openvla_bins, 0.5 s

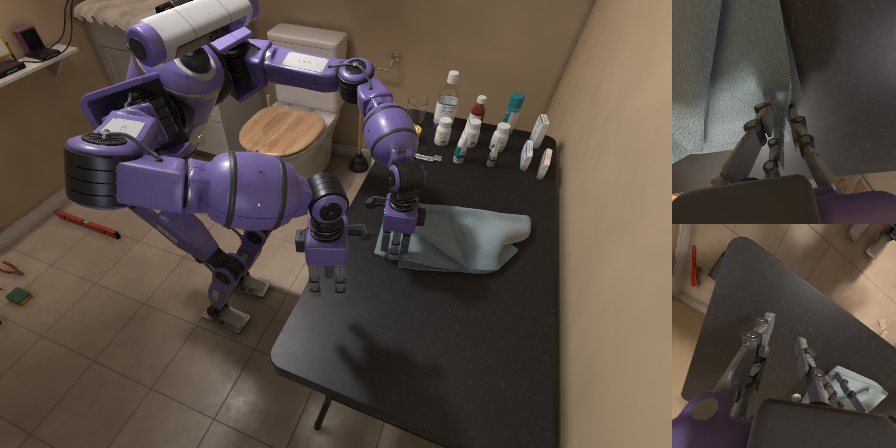R -17 125 837, 0 69 72, 4 -72 69, 38. L 160 72 1040, -1 74 67, -19 66 -73, 15. Camera 833, 0 -69 -72

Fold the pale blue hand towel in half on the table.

128 128 128 128 128 128 76 129 124 135 128 129 127 5
